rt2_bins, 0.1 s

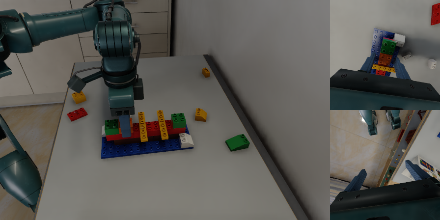R 351 -34 286, 0 0 -100, 0 100 0, 110. L 342 389 73, 0 0 -100, -83 56 0, 51. Base. Camera 691 183 463, -54 52 -66, 68 73 2

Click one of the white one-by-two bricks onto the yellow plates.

0 128 128 128 128 128 128 0 128 128 129 128 128 128 136 128 128 128
